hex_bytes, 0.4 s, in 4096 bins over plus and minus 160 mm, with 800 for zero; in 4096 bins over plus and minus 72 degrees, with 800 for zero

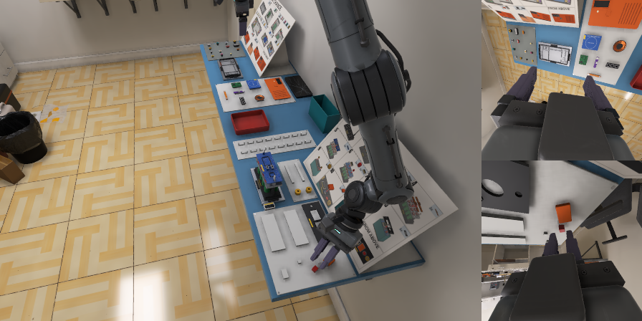R 208 757 347, -40 84 -36, 67 0 -75, 20. L 0 508 1246, 0 93 36, 12 35 -93, 94. Base. Camera 1622, 0 73 68, 100 0 0

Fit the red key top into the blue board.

7D880C807810A4A818CA4800800800800800800000800800800
